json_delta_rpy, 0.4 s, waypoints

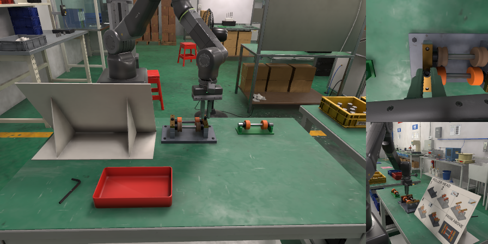R 506 357 94, 1 0 -100, -1 -100 0, 12. Base. Camera 1335 141 504, -88 13 -46, 14 99 2

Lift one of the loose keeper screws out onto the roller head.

{"arm": {"position": {"x": -1.7, "y": 2.3, "z": 14.0}, "rotation": {"roll": 0.3, "pitch": 0.1, "yaw": -8.6}, "grip": 0.00}, "base": {"forward": 0.0, "left": -0.1, "turn_left": 0.0}}
